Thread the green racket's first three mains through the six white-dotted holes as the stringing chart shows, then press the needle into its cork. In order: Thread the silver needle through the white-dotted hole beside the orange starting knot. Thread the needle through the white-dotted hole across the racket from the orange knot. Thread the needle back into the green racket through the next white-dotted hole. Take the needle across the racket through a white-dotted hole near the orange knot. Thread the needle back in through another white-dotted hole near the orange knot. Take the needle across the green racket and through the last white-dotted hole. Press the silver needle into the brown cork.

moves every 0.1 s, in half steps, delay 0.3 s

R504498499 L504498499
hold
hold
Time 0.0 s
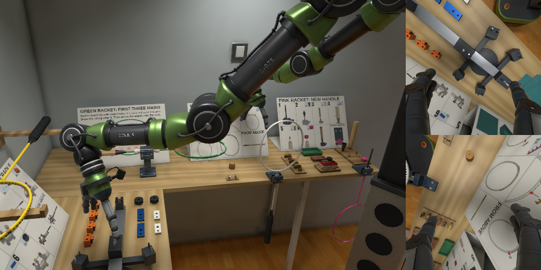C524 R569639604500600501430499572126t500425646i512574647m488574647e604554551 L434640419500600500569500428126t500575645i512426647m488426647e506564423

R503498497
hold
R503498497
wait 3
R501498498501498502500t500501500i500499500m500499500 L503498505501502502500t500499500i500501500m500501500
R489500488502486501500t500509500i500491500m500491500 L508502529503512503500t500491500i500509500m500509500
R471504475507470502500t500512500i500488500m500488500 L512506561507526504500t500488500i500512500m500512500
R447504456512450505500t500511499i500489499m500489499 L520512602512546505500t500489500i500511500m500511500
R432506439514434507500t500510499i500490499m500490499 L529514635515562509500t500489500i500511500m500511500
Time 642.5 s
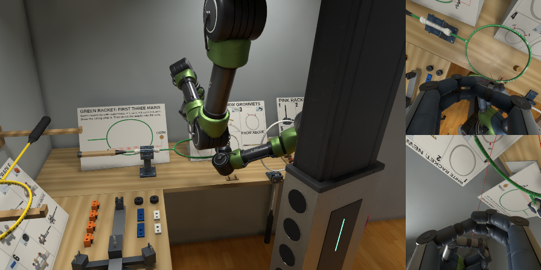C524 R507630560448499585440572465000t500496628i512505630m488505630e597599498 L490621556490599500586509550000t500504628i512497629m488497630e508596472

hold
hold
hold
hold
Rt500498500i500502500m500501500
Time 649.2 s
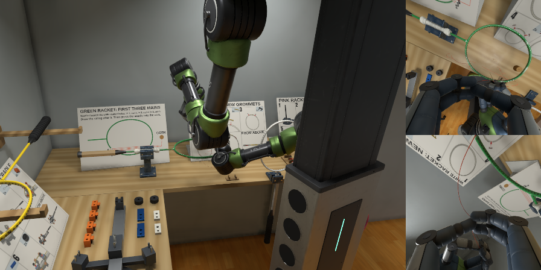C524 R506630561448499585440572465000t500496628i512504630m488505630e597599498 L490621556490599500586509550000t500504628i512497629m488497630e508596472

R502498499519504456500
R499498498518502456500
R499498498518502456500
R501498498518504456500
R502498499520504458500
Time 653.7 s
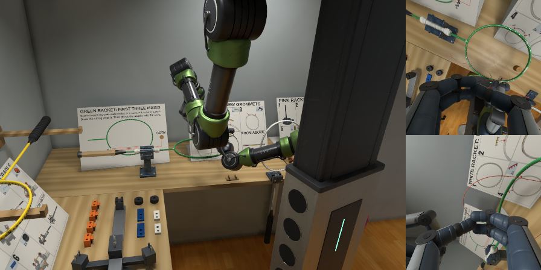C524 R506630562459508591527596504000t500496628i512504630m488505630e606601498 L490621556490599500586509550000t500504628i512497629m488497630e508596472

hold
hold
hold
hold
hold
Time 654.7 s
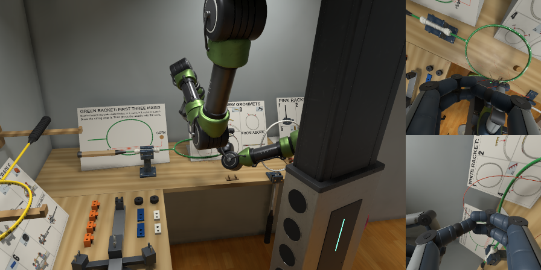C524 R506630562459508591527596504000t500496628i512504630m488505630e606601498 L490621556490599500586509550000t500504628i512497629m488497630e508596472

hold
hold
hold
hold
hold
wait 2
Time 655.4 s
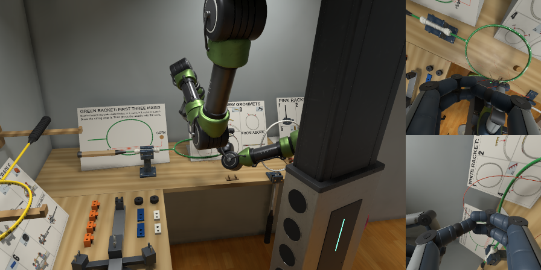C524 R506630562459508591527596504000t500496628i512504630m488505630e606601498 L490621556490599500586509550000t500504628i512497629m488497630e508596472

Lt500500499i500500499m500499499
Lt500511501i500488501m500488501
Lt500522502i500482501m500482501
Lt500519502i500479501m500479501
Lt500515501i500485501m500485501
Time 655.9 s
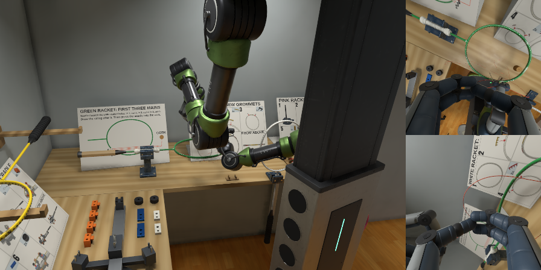C524 R506630562459508591527596504000t500496628i512504630m488505630e606601498 L490621556490599500586509550000t500504628i512496629m488496630e508596472

Li500491500m500491500
hold
hold
hold
hold
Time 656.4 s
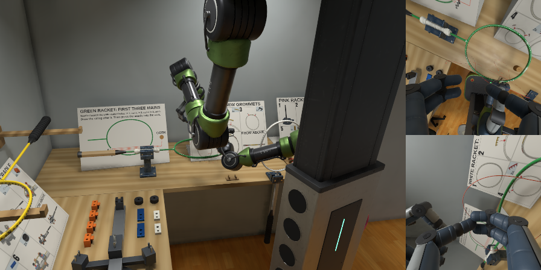C524 R506630562459508591527596504000t500496628i512504630m488505630e606601498 L490621556490599500586509550038t500528630i512473631m488473631e508596472

L496494499502502499500
L487486499506504498500
L482480501508506498500
L478474502510508497500
L476474502512508497500
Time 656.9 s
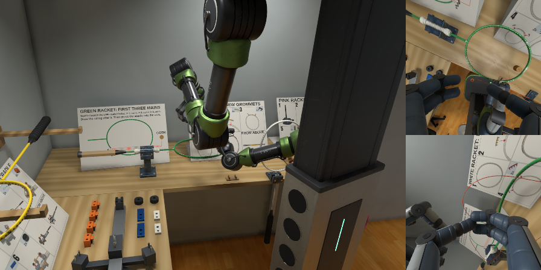C524 R506630562459508591527596504000t500496628i512504630m488505630e606601498 L490621556490600500586508550039t500529630i512472630m488472631e508596472

L472474503512508497500
L471476501512508497500
L473476501510510497500
L479482499508508498500
hold
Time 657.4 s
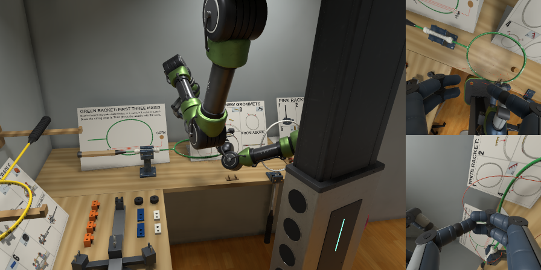C524 R506630562459508591527596504000t500496628i512504630m488505630e606601498 L485616557492599508589503546040t500529630i512472630m488472631e506596472

L495494497
hold
hold
hold
hold
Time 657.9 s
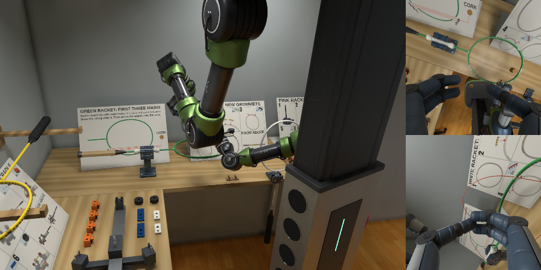C524 R506630562459508591527596504000t500496628i512504630m488505630e606601498 L481613558494599512591500542040t500529630i512472630m488472631e504595473

hold
hold
hold
hold
hold
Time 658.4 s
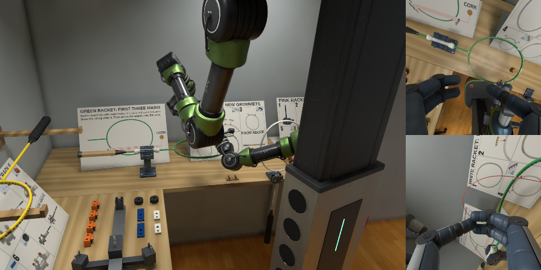C524 R506630562459508591527596504000t500496628i512504630m488505630e606601498 L481613557494599512591500542040t500529630i512472630m488472631e504595473

hold
hold
hold
hold
hold
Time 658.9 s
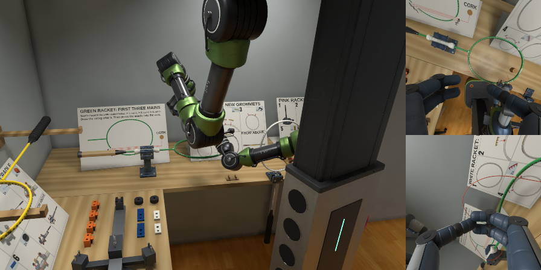C524 R506630562459508591527596504000t500496628i512504630m488505630e606601498 L481613557494599512591500542040t500529630i512472630m488472631e504595473

hold
hold
hold
hold
hold
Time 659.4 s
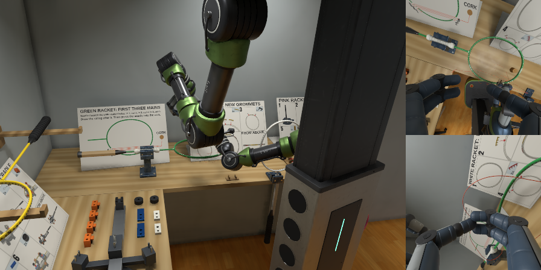C524 R506630562459508591527596504000t500496628i512504630m488505630e606601498 L481613557494599512591500542040t500529630i512472630m488472631e504595473

hold
hold
hold
hold
hold
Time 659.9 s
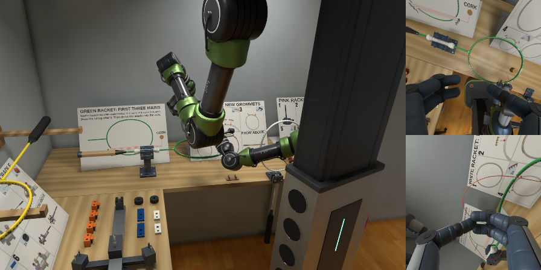C524 R506630562459508591527596504000t500496628i512504630m488505630e606601498 L481613557494599512591500542040t500529630i512472630m488472631e504595473

hold
hold
hold
hold
hold
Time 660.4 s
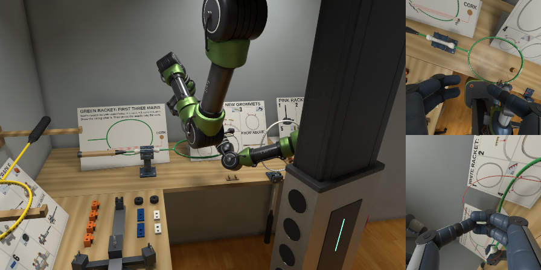C524 R506630562459508591527596504000t500496628i512504630m488505630e606601498 L481613557494599512591500542040t500529630i512472630m488472631e504595473

hold
hold
hold
hold
hold
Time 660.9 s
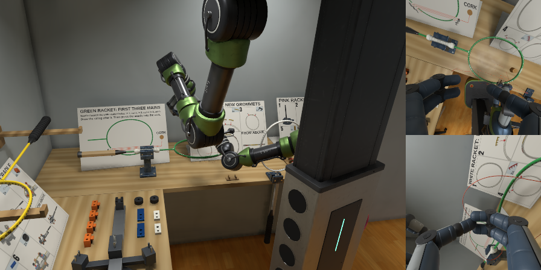C524 R506630562459508591527596504000t500496628i512504630m488505630e606601498 L481613557494599512591500542040t500529630i512472630m488472631e504595473

hold
hold
hold
hold
hold
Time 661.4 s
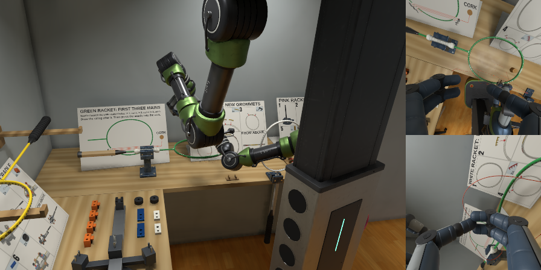C524 R506630562459508591527596504000t500496628i512504630m488505630e606601498 L481613557494599512591500542040t500529630i512472630m488472631e504595473

hold
hold
hold
hold
hold
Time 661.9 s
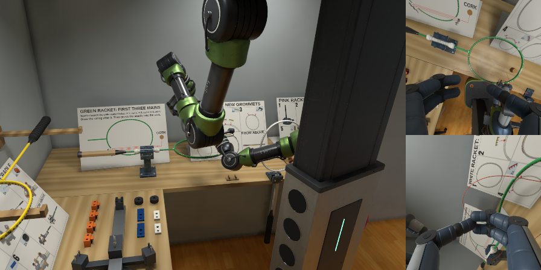C524 R506630562459508591527596504000t500496628i512504630m488505630e606601498 L481613557494599512591500542040t500529630i512472630m488472631e504595473

hold
hold
hold
hold
hold
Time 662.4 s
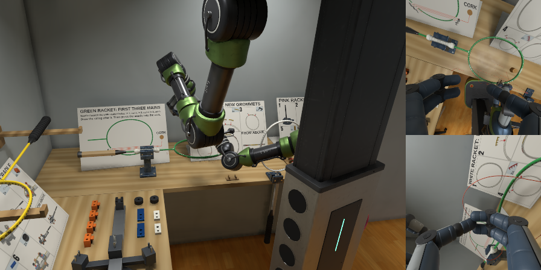C524 R506630562459508591527596504000t500496628i512504630m488505630e606601498 L481613557494599512591500542040t500529630i512472630m488472631e504595473

hold
hold
hold
hold
hold
hold
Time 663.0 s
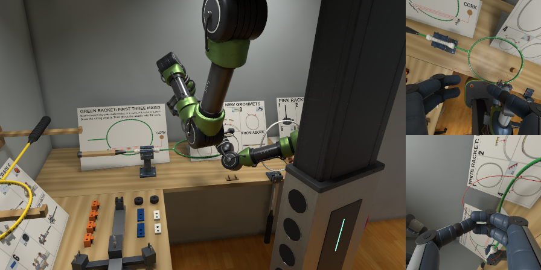C524 R506630562459508591527596504000t500496628i512504630m488505630e606601498 L481613557494599512591500542040t500529630i512472630m488472631e504595473

hold
hold
hold
hold
hold
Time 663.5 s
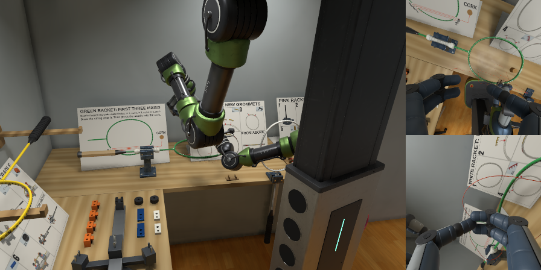C524 R506630562459508591527596504000t500496628i512504630m488505630e606601498 L481613557494599512591500542040t500529630i512472630m488472631e504595473

hold
hold
hold
hold
hold
hold
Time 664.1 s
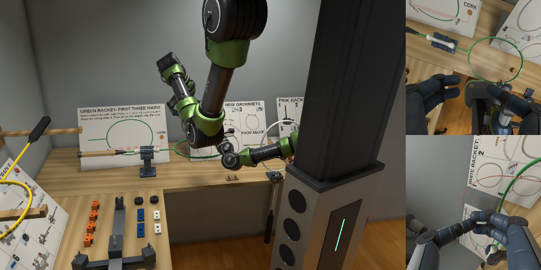C524 R506630562459508591527596504000t500496628i512504630m488505630e606601498 L481613557494599512591500542040t500529630i512472630m488472631e504595473

hold
hold
hold
hold
hold
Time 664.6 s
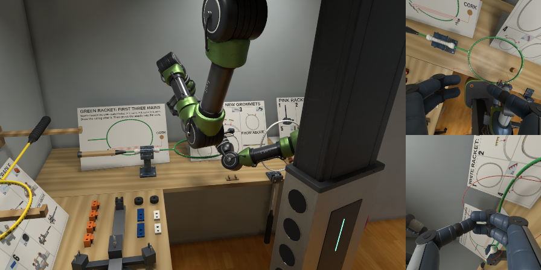C524 R506630562459508591527596504000t500496628i512504630m488505630e606601498 L481613557494599512591500542040t500529630i512472630m488472631e504595473

hold
hold
hold
hold
hold
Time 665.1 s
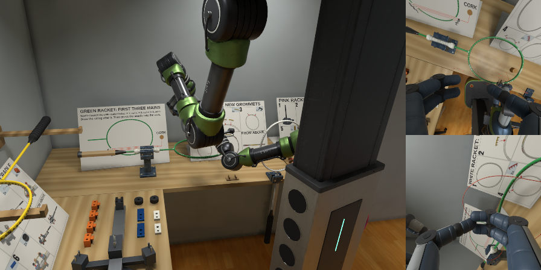C524 R506630562459508591527596504000t500496628i512504630m488505630e606601498 L481613557494599512591500542040t500529630i512472630m488472631e504595473

hold
hold
hold
hold
hold
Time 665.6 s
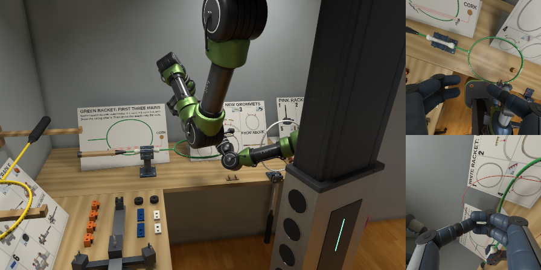C524 R506630562459508591527596504000t500496628i512504630m488505630e606601498 L481613557494599512591500542040t500529630i512472630m488472631e504595473

hold
hold
R502492499499500498500 L494502493508502500500t500495500i500505500m500505500
R502486499499500496500 L484506488519506501500
R504482501500500494500 L470514479532510504500t500495500i500505500m500505500
R502482499500498494500 L459518471543514505500t500495500i500505500m500505500
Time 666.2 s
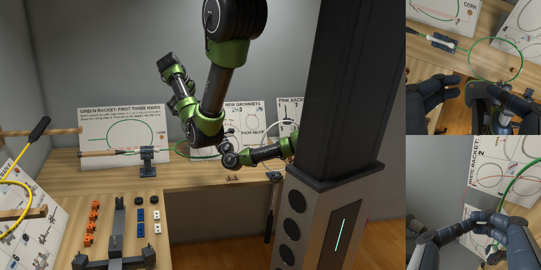C524 R506630562459508591527596504000t500496628i512504630m488505630e606601498 L481613557494599512591500542039t500529630i512472630m488472631e504595473

R502482501502498493500 L456524466549516506500t500498500i500502500m500502500
R502482501502498493500 L457526464551518507500t500495498i500503499m500503499
R505482503502500493500 L463530462553518507500t500498500i500502500m500502500
R504480501500500494500 L472532462553518507500t500496498i500503499m500503499
R502482501500500494500 L483532465553518507500t500500501i500501501m500501501
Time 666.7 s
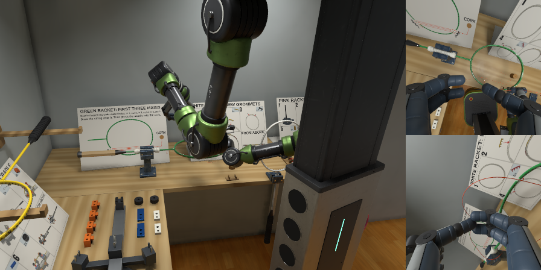C524 R506627562459509591531595504000t500496628i512504630m488505630e609601497 L475616554494593536594494534026t500522630i512479630m488479631e506598462

R502480501500500494500 L492532469553518507500t500497499i500502500m500502500
R503482503500498494500 L503532470552516509500t500501501i500500501m500500501
R503482503502498493500 L508534469551516507500
R502482501502498493500 L515538469551516507500
R502482501502500493500 L519540470553518507500
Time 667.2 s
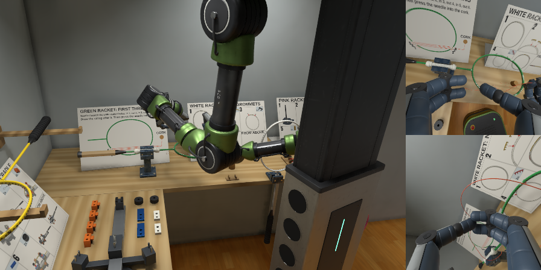C524 R506623563459510591535594505000t500496628i512504630m488505630e612601497 L470622548497575567598488518019t500518629i512482630m488482630e514601448

R502482501500500492500 L524540471553518507500
R502482501500500492500 L526540473554518509500
R502482499500500492500 L527538478553518507500
R500482500500498494500 L529536484553518507500
R501482502502498493500 L537540492549516506500
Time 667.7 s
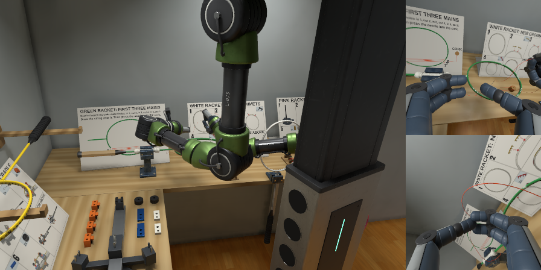C524 R506620563459512590540592506000t500496628i512504630m488505630e614601496 L473629543503547588599489503021t500519629i512481631m488481631e522601440

R501482502502498493500 L546544501543514507500
R502482501502500493500 L552542511539512506500
R502480501500500494500 L553536521533510506500
R504480501500500494500 L547526523528510503500
R504480501500500494500 L536520520519508503500
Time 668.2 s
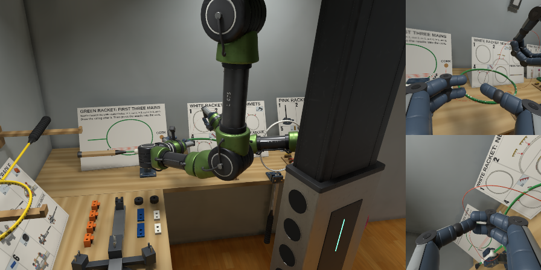C524 R506617564459513590544589507000t500496628i512504630m488505630e616601496 L480636541512516598599495489021t500519629i512481631m488481631e522601440

L524512512513506501500
L514506505506502500500
hold
hold
hold
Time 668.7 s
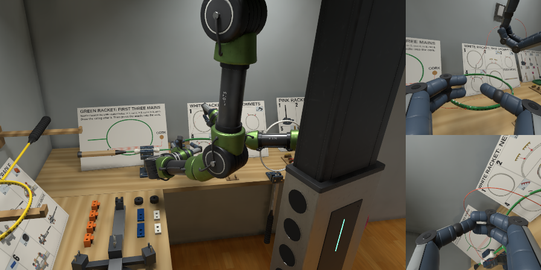C524 R506614564460515590548587507000t500496628i512504630m488505630e618601495 L488641545517501599599499483021t500519629i512481631m488481631e519601442

hold
hold
hold
hold
hold
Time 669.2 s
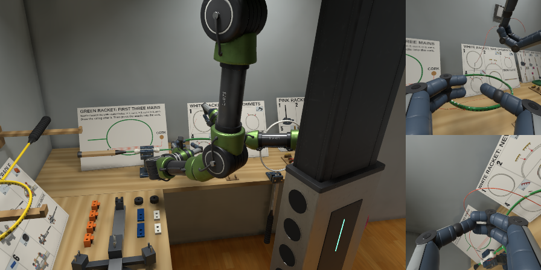C524 R506614564460515590548587507000t500496628i512504630m488505630e618601495 L488641545517500599599500483021t500519629i512481631m488481631e519601443

hold
hold
hold
hold
hold
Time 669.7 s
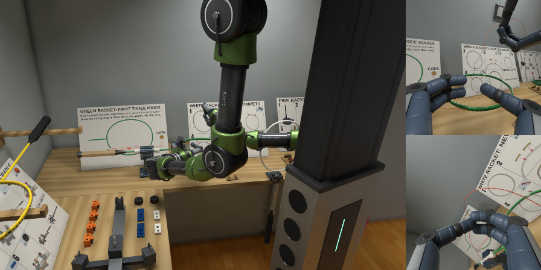C524 R506614564460515590548587507000t500496628i512504630m488505630e618601495 L488641545517500599599500483021t500519629i512481631m488481631e519601443

hold
L503498505i500501500m500501500
L505496511t500497499i500503499m500503499
L507494519t500498500i500503500m500503500
L508494523t500496499i500503499m500503499
L508494525t500500501i500500501m500501500
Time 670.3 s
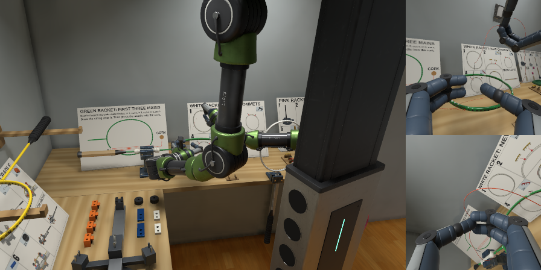C524 R506614564460515590548587507000t500496628i512504630m488505630e618601495 L488641546517500599599500483020t500519629i512482631m488482631e519601443

L508496525i500500501
L508496523i500499500
L508496523
L507494521
L506494521
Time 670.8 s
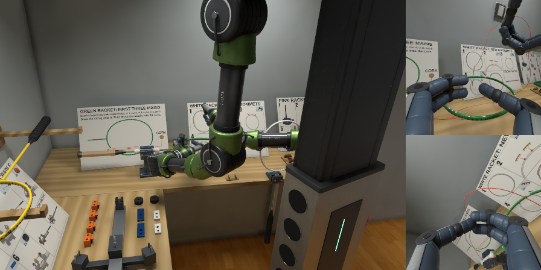C524 R506614564460515590548587507000t500496628i512504630m488505630e618601495 L489640550517500599599500483016t500517630i512484631m488484630e517601444

L507494519
L506496515i500501500
hold
hold
hold
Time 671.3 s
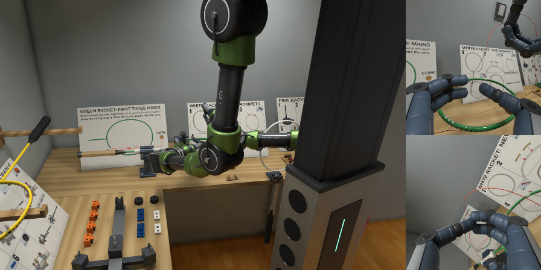C524 R506614564460515590548587507000t500496628i512504630m488505630e618601495 L490639555517500599599500483016t500517630i512484630m488484630e516601445

L502498499
hold
hold
hold
hold
hold
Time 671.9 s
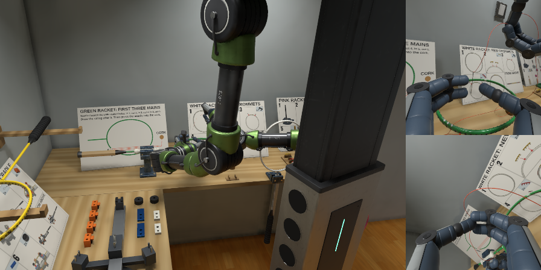C524 R506614564460515590548587507000t500496628i512504630m488505630e618601495 L490639556517500599599500483016t500517630i512484630m488484630e515601446

hold
hold
hold
hold
hold
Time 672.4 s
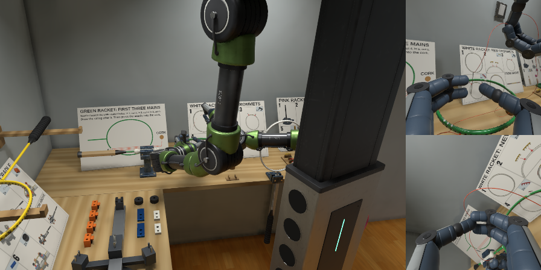C524 R506614564460515590548587507000t500496628i512504630m488505630e618601495 L490639556517500599599500483016t500517630i512484630m488484630e515601446

hold
hold
Lt500499500m500501500
L503498503t500498499i500501500
L503498510t500495498i500503499m500503499
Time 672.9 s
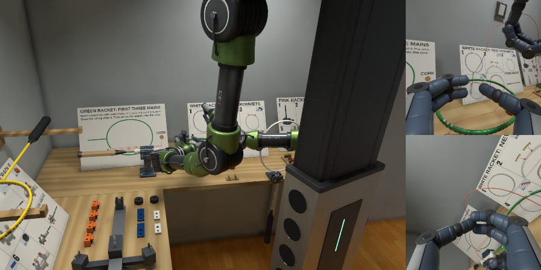C524 R506614564460515590548587507000t500496628i512504630m488505630e618601495 L490639556517500599599500483016t500517630i512484630m488484630e515601446

L504498515t500498499i500501500m500501500
L504498515t500497498i500502499m500503499
L504496515t500501501i500500501m500500501
L504496515
hold
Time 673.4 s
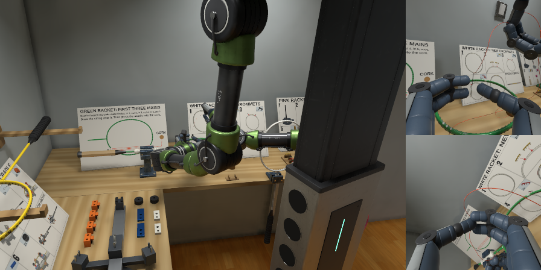C524 R506614564460515590548587507000t500496628i512504630m488505630e618601495 L491639557517500599599500483011t500514628i512486630m488486630e515601447

hold
hold
hold
hold
hold
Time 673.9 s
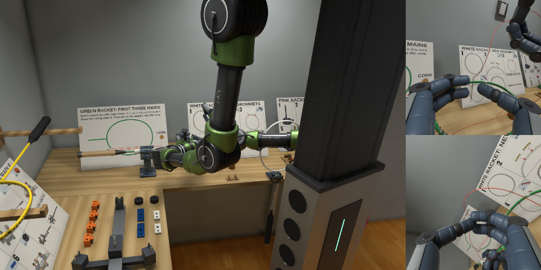C524 R506614564460515590548587507000t500496628i512504630m488505630e618601495 L491639560517500599599500483011t500515629i512486631m488486631e514601448

hold
hold
hold
hold
hold
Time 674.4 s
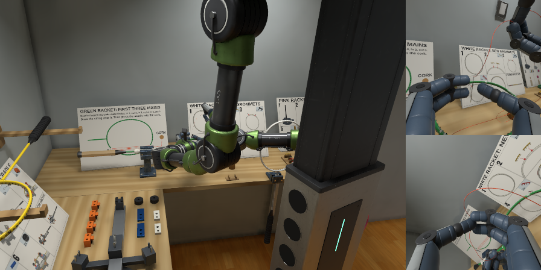C524 R506614564460515590548587507000t500496628i512504630m488505630e618601495 L491639560517500599599500483011t500515629i512486631m488486631e514601448

hold
hold
hold
hold
hold
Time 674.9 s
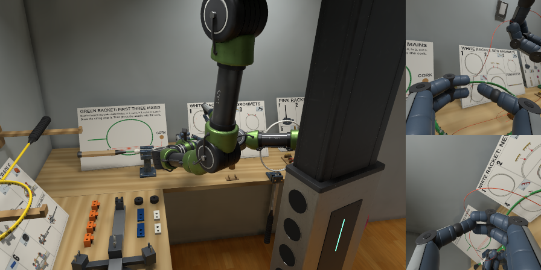C524 R506614564460515590548587507000t500496628i512504630m488505630e618601495 L491639560517500599599500483011t500515629i512486631m488486631e514601448

hold
hold
hold
hold
hold
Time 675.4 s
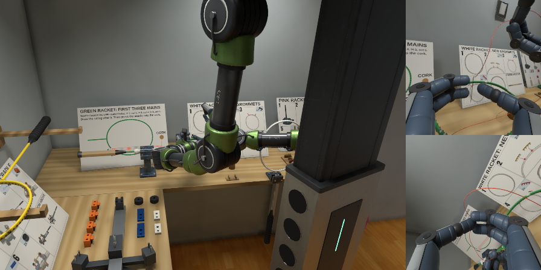C524 R506614564460515590548587507000t500496628i512504630m488505630e618601495 L491639560517500599599500483011t500515629i512486631m488486631e514601448

hold
hold
hold
hold
hold
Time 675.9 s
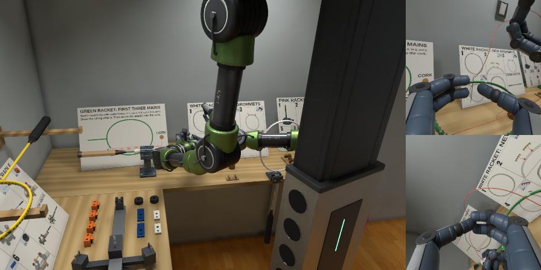C524 R506614564460515590548587507000t500496628i512504630m488505630e618601495 L491639560517500599599500483011t500515629i512486631m488486631e514601448

hold
hold
hold
hold
hold
